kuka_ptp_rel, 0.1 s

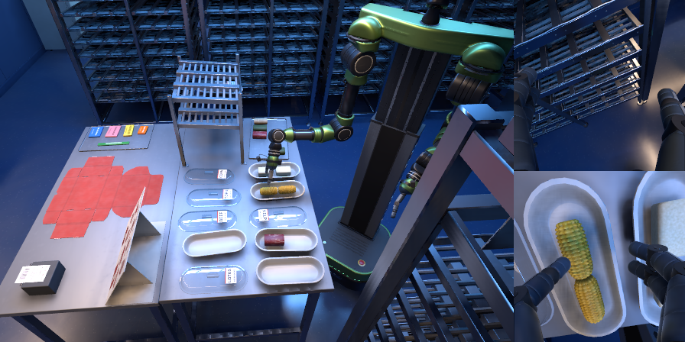R joints 42 -5 103 37 -81 100, 411 -444 102, 7 -13 -99, -82 -57 2, 63, tips 0 -41 145, 12 39 147, -12 39 147. L joints -6 -43 141 11 -45 81, 379 249 264, 73 46 -51, 32 -88 -35, 126, tips 0 75 145, 12 -74 147, -12 -74 147. Torso joints 773. Base. Camera 1411 204 1289, -58 -42 -69, -59 81 0

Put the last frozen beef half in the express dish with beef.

R: PTP_REL {A1 3.89, A2 0.07, A3 -0.10, A4 0.65, A5 -2.26, A6 -3.00}
R: GRIP(63.8)
